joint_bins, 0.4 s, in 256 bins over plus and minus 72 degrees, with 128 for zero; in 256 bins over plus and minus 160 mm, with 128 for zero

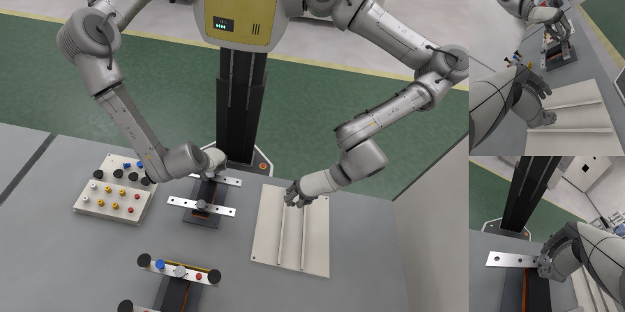R joints 88 25 -123 76 -26 56 54, 495 3 105, 0 0 -100, -90 44 0, 25, tips 15 27 134, 26 69 135, 7 69 136, -11 44 71. L joints 36 74 -55 117 87 -43 -27, 540 295 134, 0 0 -100, -37 93 0, 40, tips 14 -23 134, 26 -79 135, 7 -79 135, -11 -43 71. Torso joints 888. Base. Camera 968 137 860, -59 -8 -80, -20 98 5

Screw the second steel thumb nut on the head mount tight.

127 131 128 132 130 121 135 18 129 141 125 128 124 126 128 121 125 128 128 126 128 128 128 128 128 128 128 97 128 128 128 128 128 128 128 128 128 128 128 128 128 128 128 128
